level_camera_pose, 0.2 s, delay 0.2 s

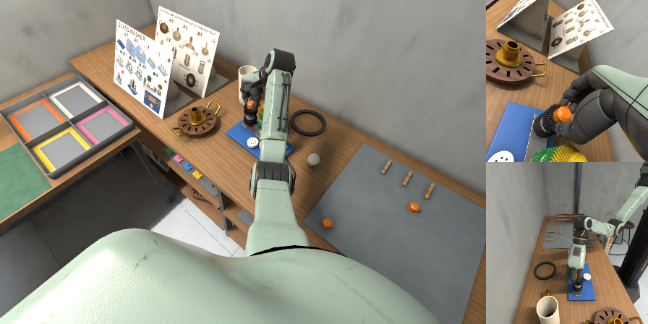R 35 612 704, 0 100 0, -45 0 89, 28, tips 19 32 148, 31 79 150, 8 79 150, -13 48 80. Base. Camera 767, 0 82 57, 100 0 0
R509653426500600500455500589028t500500500i500500500m500500500r500500500 B500500500

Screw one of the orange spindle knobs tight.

R508653426500600500506500600007t504528491i498486496m500487495r500500496
